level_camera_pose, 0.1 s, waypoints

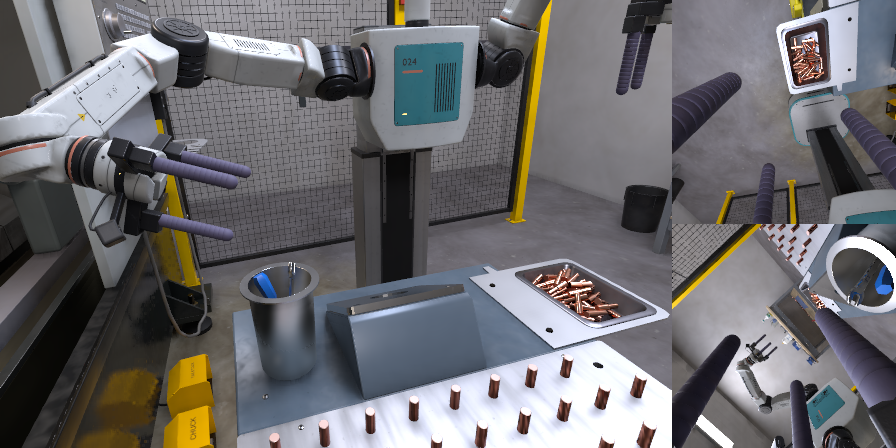R -142 148 477, 95 30 1, -30 94 -13, 90. L 536 57 696, 0 100 0, -96 0 -27, 116. Camera 1137, -2 38 93, 100 5 0
R464537369595530501470594487090 L634514424500600500404500473116

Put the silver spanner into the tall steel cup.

R464535369595531501470594486090
